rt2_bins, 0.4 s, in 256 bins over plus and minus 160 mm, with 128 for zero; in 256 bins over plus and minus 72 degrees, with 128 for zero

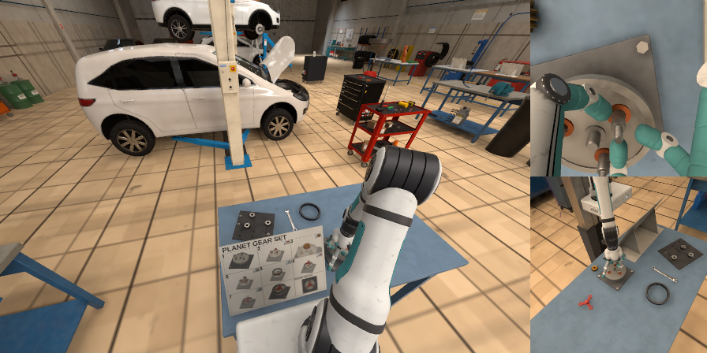R 381 -280 65, 0 0 -100, 93 37 0, 32, tips 0 -23 132, 111 -36 131, 14 19 133, -14 19 133, -111 -36 130. Base. Camera 26 165 883, 76 -18 -63, -23 -97 0

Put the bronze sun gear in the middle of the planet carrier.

0 128 128 149 128 128 128 204 128 128 128 130 128 126 128 128 128 128 128 128 128 128 128 128 128 128
